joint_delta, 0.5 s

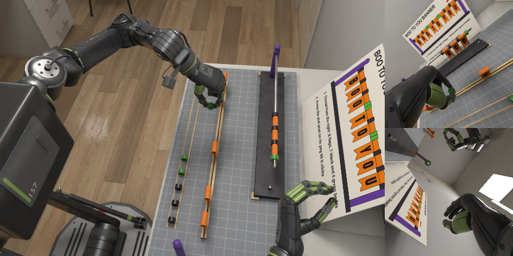R joints 71 9 -44 34 -31 54 5, 734 8 238, 83 55 11, -56 79 27, 6, tips 15 36 124, 21 58 125, 4 58 125, -13 58 122, -28 60 109. L joints 56 67 -38 121 62 -86 44, 462 307 133, 0 0 -100, -100 -1 0, 6, tips 16 -31 124, 16 -59 126, 7 -45 63, -10 -43 56, -22 -42 51. Torso joints 381. Base. Camera 561 -283 844, -16 57 -81, 98 17 -7

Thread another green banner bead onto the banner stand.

R500500499502500499501501i500499500m500500500r500500500l500500500 L594284420412390401548494t500489497i502512496m500500500r500501500l500500500 B500500500
